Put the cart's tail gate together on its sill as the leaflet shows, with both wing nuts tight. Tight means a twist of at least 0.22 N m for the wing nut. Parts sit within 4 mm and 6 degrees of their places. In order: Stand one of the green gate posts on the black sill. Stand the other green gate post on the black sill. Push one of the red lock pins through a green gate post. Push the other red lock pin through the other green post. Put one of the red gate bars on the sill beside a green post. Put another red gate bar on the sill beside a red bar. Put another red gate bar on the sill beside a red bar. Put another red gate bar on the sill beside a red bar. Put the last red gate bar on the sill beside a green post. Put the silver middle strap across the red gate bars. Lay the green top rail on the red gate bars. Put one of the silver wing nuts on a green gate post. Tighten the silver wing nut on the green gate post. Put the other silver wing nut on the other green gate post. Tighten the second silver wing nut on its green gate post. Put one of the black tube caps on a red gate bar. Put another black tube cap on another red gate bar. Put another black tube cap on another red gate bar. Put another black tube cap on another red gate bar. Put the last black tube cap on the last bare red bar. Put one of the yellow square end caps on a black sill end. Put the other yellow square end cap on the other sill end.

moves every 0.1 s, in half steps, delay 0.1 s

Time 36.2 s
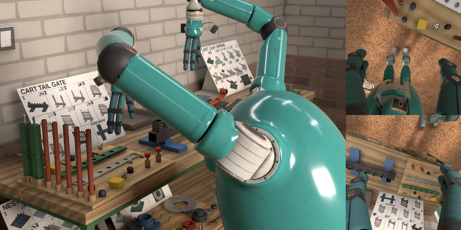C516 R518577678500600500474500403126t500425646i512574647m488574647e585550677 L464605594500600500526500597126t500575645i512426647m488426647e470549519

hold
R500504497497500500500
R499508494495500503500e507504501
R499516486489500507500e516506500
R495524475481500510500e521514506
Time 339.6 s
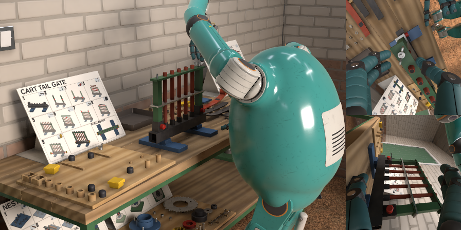C516 R558641749425479437528404498126t500425646i512574647m488574647e632588803 L527587770499600500539500408046t500532646i512469647m488469647e523550699

L503498500500420500500t500503500i500498500m500498500
L503500500500414500500t500510500i500490500m500490500
L504500498500412500500t500503500i500497500m500497500
L504500498500412500500t500508500i500492500m500492500
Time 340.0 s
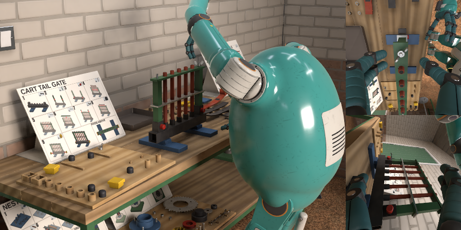C516 R558641749425479437528404498126t500425646i512574647m488574647e632588803 L527586770500600500583500444060t500539646i512462647m488462647e524549699

L503500500500414500500t500503500i500497500m500497500
L503500500500414500500t500506500i500494500m500494500
L504500501502412501500
L506500499502412501500m500496500
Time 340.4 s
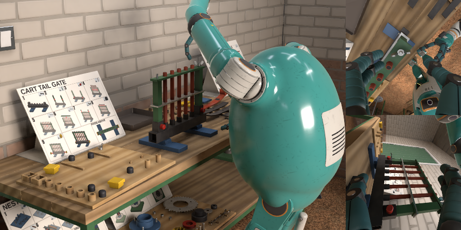C516 R558641749425479437528404498126t500425646i512574647m488574647e632588803 L528586770500600499600500506073t500546646i512456647m488456647e524548699

L507500498500412500500
L507500498500412500500
L507500498500414500500
L507500498500414500500
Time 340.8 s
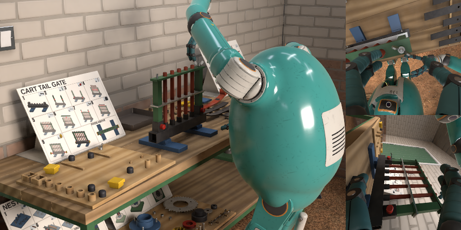C516 R558641749425479437528404498126t500425646i512574647m488574647e632588803 L529586770499600500575501566079t500549646i512453647m488452647e524547698

L507500498500412500500
L510500498500412500500
L510498498500412500500
L510498498502412501500
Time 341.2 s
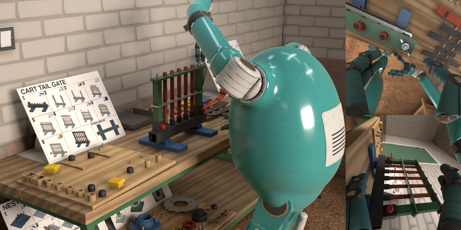C516 R558641749425479437528404498126t500425646i512574647m488574647e632588803 L531586769500600499519501598079t500549646i512453647m488452647e524546698

L511498496502414501500
L509500495500418500500
L508500496500422500500
L506500499500442500500
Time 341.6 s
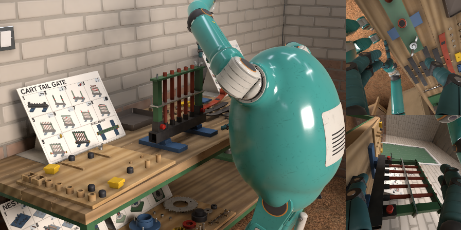C516 R558641749425479437528404498126t500425646i512574647m488574647e632588803 L533586769499600500456500590079t500549646i512453647m488452647e524544696

L503500500500462500500
L501502498500480500500
L500500500
hold
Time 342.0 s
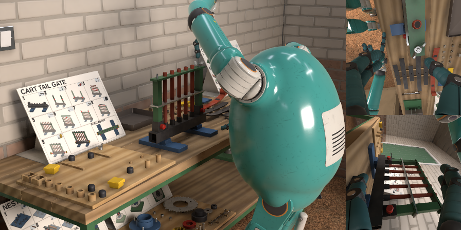C516 R558641749425479437528404498126t500425646i512574647m488574647e632588803 L534586768499600500430500571079t500549646i512453647m488452647e524543696

hold
L500506497
L501512496
L499516494e489496494
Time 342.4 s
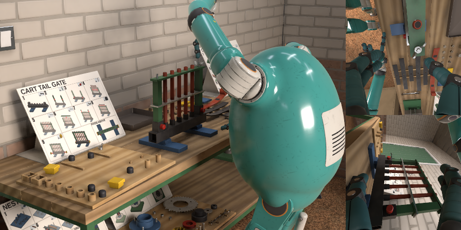C516 R558641749425479437528404498126t500425646i512574647m488574647e632588803 L534587768499600500430500571079t500549646i512453647m488452647e524543696

L500518497
L500516500
L503516503
L510510503
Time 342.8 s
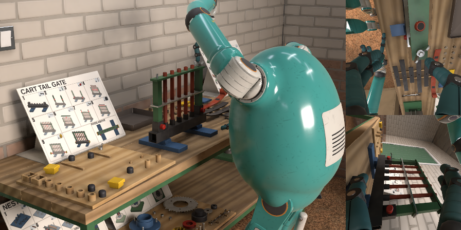C516 R558641749425479437528404498126t500425646i512574647m488574647e632588803 L534590768499600500430500571079t500549646i512453647m488452647e522543695

L518506500
L525502492
L525502482
L517502475
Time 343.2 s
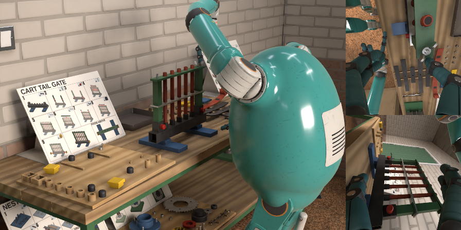C516 R558641749425479437528404498126t500425646i512574647m488574647e632588803 L538592767499600500430500571079t500549646i512453647m488452647e522543695

L510502472
L501502470
L494502469t500498500
L483500473
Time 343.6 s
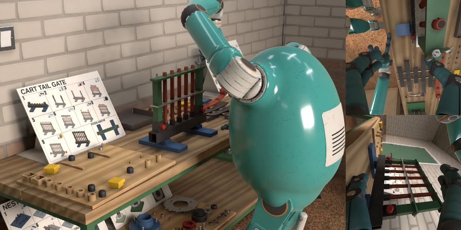C516 R558641749425479437528404498126t500425646i512574647m488574647e632588803 L540592762499600500430499571081t500551646i512453647m488452647e517540691

L475498480
L469498488t500498500
L465498495
L469500503
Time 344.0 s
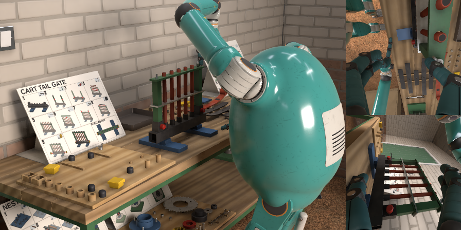C516 R558641749425479437528404498126t500425646i512574647m488574647e632588803 L536592757499600500430500572079t500548646i512453647m488452647e512538687

L473500511
L479500519t500502499
L484500526
L492502529t500504499
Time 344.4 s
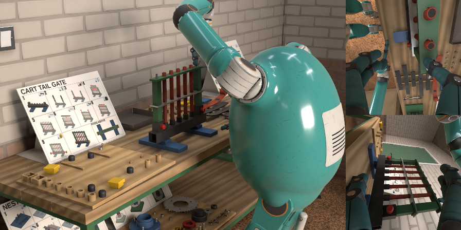C516 R558641749425479437528404498126t500425646i512574647m488574647e632588803 L531592759500600500430500571076t500545646i512453647m488452647e511540688

L500502531t500506500
L510502529t500506500
L518500525500500500500t500506500
L526498519t500505500
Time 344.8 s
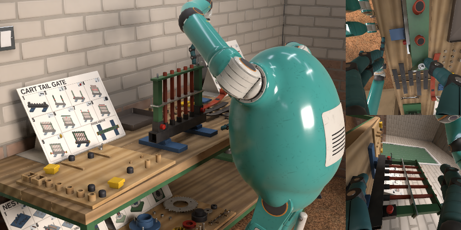C516 R558641749425479437528404498126t500425646i512574647m488574647e632588803 L530592765499600499430500571078t500547645i512453647m488452647e517543693

L531500512t500504500
L534500502
L532500492
L525500485t500498501
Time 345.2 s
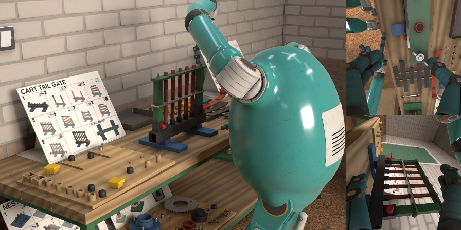C516 R558641749425479437528404498126t500425646i512574647m488574647e632588803 L536592768499600499429500571084t500553645i512453647m488452647e522544696

L520500478t500496501
L514500473t500494501
L506498471t500493501
L496498471t500492500
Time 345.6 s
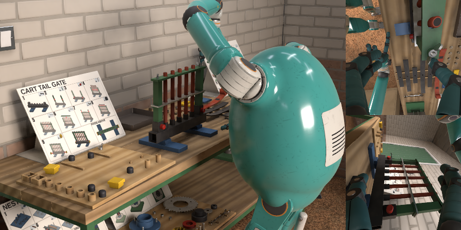C516 R558641749425479437528404498126t500425646i512574647m488574647e632588803 L540592764499600500430500571085t500555645i512453647m488452647e519541693

L487500471t500492500
L477500474t500492500
L471498482
L465500495t500497500
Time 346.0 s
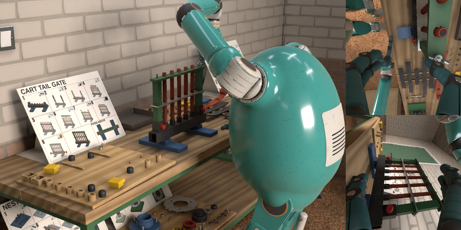C516 R558641749425479437528404498126t500425646i512574647m488574647e632588803 L538592758500600500430500572078t500547646i512453647m488452647e513539688

L465502505t500500499
L470504514t500503500
L476502519t500505500
L484502526t500505500
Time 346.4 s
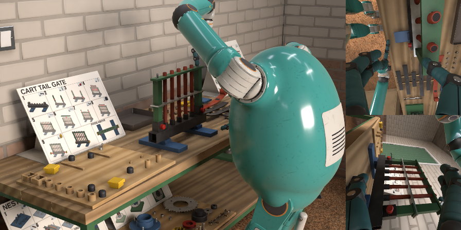C516 R558641749425479437528404498126t500425646i512574647m488574647e632588803 L531592758500600500430500571075t500544645i512453647m488452647e511540687

L492500529
L503500528
L511500524
L513500519
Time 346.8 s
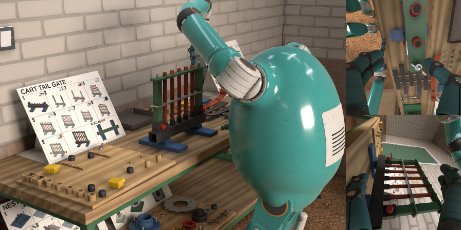C516 R558641749425479437528404498126t500425646i512574647m488574647e632588803 L530592764500600499430501571079t500549645i512453647m488452647e515543692

L512500510
L509500505
hold
hold
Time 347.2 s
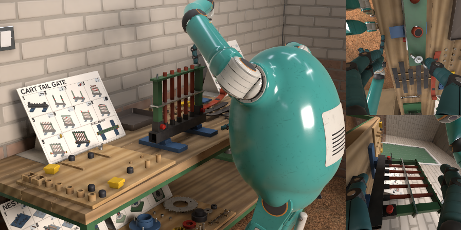C516 R558641749425479437528404498126t500425646i512574647m488574647e632588803 L532592767500600499430500571079t500549645i512453647m488452647e519544694

L505500504
L511502509
L521502506
L529502503
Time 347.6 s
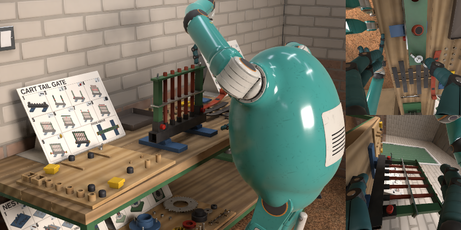C516 R558641749425479437528404498126t500425646i512574647m488574647e632588803 L533593768500600499430500571080t500550645i512453647m488452647e520545695

L529500496t500499501
L527498486
L520496478
L515496476
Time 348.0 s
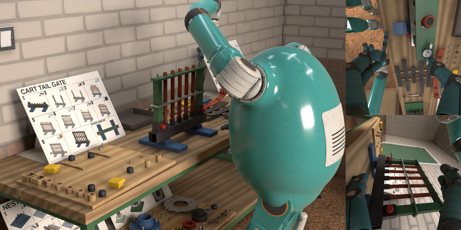C516 R558641749425479437528404498126t500425646i512574647m488574647e632588803 L539593766499600499430500571083t500552646i512453647m488452647e521543695

L507498472t500495500
L498500470t500494500e476480475
L488502470t500493500
L479502475
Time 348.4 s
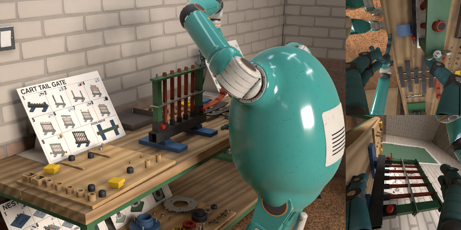C516 R558641749425479438528404499126t500425646i512574647m488574647e632588803 L540592761499600500430500571081t500551646i512453647m488452647e517540691

L471502482t500495500
L466502488
L467502499t500499500
L470500509t500501500
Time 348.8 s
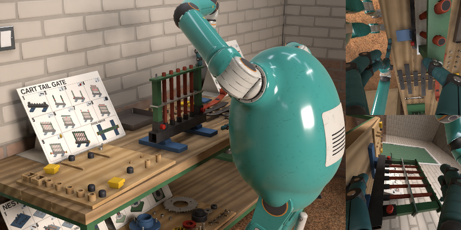C516 R558641749425479437528404498126t500425646i512574647m488574647e632588803 L535593757500600500430500571075t500544646i512453647m488452647e512538687

L473500517t500503500
L480502522t500504500
L489502527t500506500
L496502530t500507500
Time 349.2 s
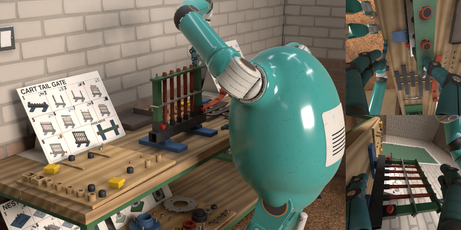C516 R558641749425479437528404498126t500425646i512574647m488574647e632588803 L530593761500600499430500571074t500544646i512453647m488452647e512541688

L508502532t500507499
L516500528t500507499
L524500522
L530500514
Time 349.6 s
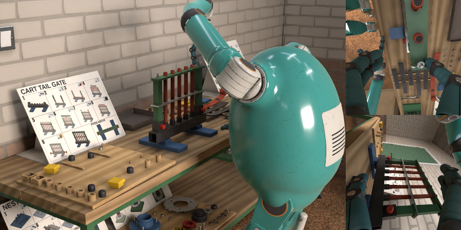C516 R558641749425479437528404498126t500425646i512574647m488574647e632588803 L531593767500600499429500571081t500550645i512453647m488452647e518544694

L533498507
L534498497
L529500487t500499501
L524500481t500497501
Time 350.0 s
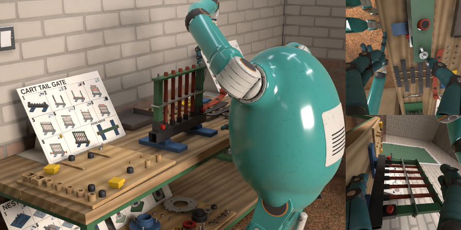C516 R558641749425479437528404498126t500425646i512574647m488574647e632588803 L538593767499600499429500571085t500554645i512453647m488452647e522544695

L516500474t500495501
L508502471t500493501
L500502472t500492500
L491500472t500491500
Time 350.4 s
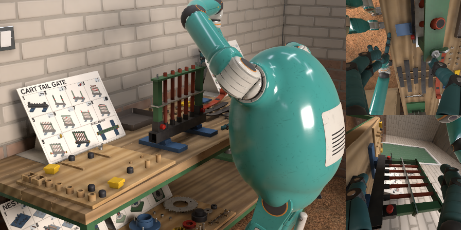C516 R558641749425479437528404498126t500425646i512574647m488574647e632588803 L540593762499600500430500571084t500554646i512453647m488452647e518540692

L486500479t500492500
L486500486t500494500
L488500493t500496500
hold
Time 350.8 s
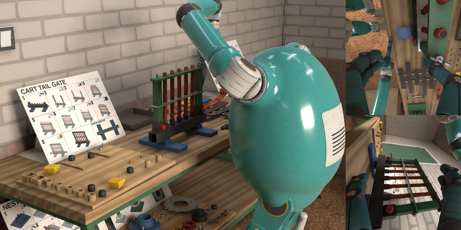C516 R558641749425479437528404498126t500425646i512574647m488574647e632588803 L538593758500600500430500571076t500546645i512453647m488452647e514539688

Lt500501500
hold
Lt500503500
Lt500503500
